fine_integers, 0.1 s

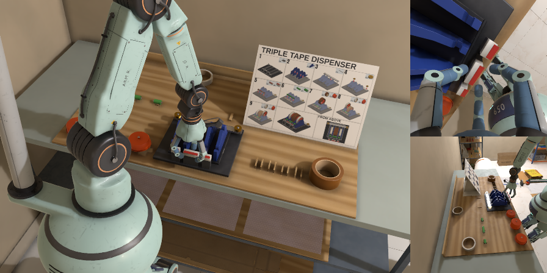R 249 -143 85, 0 0 -100, -100 -4 0, 46, tips 0 -31 147, 27 16 147, -26 15 146. Base. Camera -612 -445 1035, 69 21 -69, 32 -95 3
24918,-14258,8523,-22616,21802,1,4564,0,-3072,14653,2690,1581,14652,-2639,1537,14640,0,0,0

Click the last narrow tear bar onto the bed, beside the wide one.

24956,-14235,7605,-22591,21803,3,4625,0,-3057,14651,2770,1641,14630,-2649,1556,14639,2,2,0
